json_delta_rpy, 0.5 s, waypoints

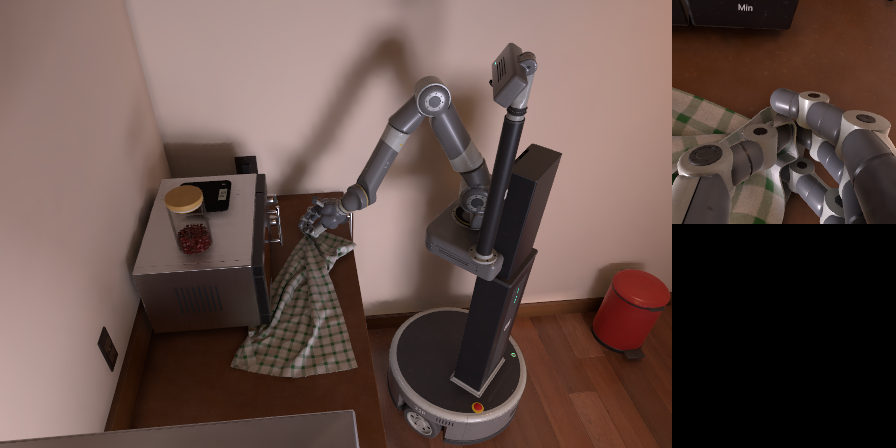R 537 344 954, 67 28 -69, 54 -82 19, 0, tips 0 -5 176, 30 -2 175, 0 15 181, -30 -7 172. Camera -479 1373 2166, 50 -58 -64, -77 -64 -1

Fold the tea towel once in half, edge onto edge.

{"arm": {"position": {"x": 11.6, "y": -5.7, "z": -2.1}, "rotation": {"roll": -0.2, "pitch": -0.5, "yaw": 1.0}, "thumb": {"thumb_x": 0.0, "thumb_y": 11.2, "thumb_z": -5.9}, "index": {"index_x": 0.0, "index_y": -0.3, "index_z": -0.1}, "middle": {"middle_x": 0.0, "middle_y": -14.3, "middle_z": -5.9}, "ring": {"ring_x": 0.0, "ring_y": 5.8, "ring_z": 3.5}}}
